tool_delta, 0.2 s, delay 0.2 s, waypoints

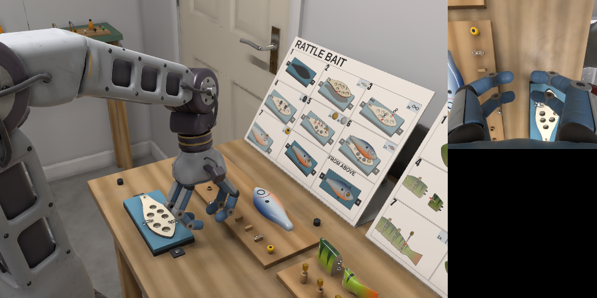R -34 536 651, 9 98 -17, -87 -1 -50, 24, tips 18 -20 131, 18 20 131, -18 21 131, -18 -21 130. Camera 589, 0 50 86, 100 0 0

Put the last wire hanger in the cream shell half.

R559430517501501500499t500500500i500500500m500500500r500499500
